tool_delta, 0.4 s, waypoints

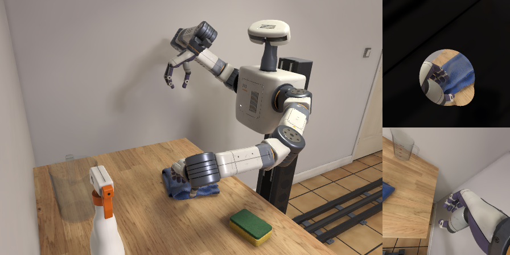R -41 255 1075, 0 100 0, -98 0 -21, 32, tips 15 23 125, 21 70 125, 4 70 125, -13 71 122, -28 73 109. L 15 477 703, -7 95 30, 24 31 -92, 40, tips 15 -20 124, 21 -75 126, 4 -74 125, -12 -75 121, -28 -77 109. Camera 521, 2 38 93, 100 -4 0

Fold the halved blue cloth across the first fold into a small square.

R500499500500500500501t500500500i500500500m500500500r500500500l500500500 L497503521500500500501t500500500i500500500m500500500r500500500l500500500
